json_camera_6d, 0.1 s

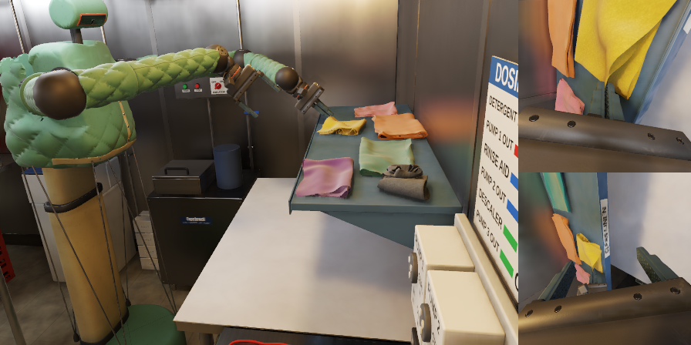R 20 -230 1374, 76 61 24, -65 71 25, 99. L 263 -216 1579, 77 64 4, -59 69 43, 3. Base. Camera 1646, -8 -94 -34
{"right": {"position": [0.020, -0.230, 1.374], "rotation": [0.017, 0.348, -0.937, -0.653, 0.714, 0.253], "gripper": 0.099}, "left": {"position": [0.263, -0.216, 1.579], "rotation": [-0.245, 0.352, -0.903, -0.590, 0.685, 0.427], "gripper": 0.003}, "base": [0.000, 0.000, 0.000]}

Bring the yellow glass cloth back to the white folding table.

{"right": {"position": [0.021, -0.230, 1.374], "rotation": [0.017, 0.349, -0.937, -0.653, 0.714, 0.254], "gripper": 0.099}, "left": {"position": [0.258, -0.218, 1.579], "rotation": [-0.244, 0.355, -0.902, -0.581, 0.692, 0.429], "gripper": 0.006}, "base": [0.000, 0.000, 0.000]}
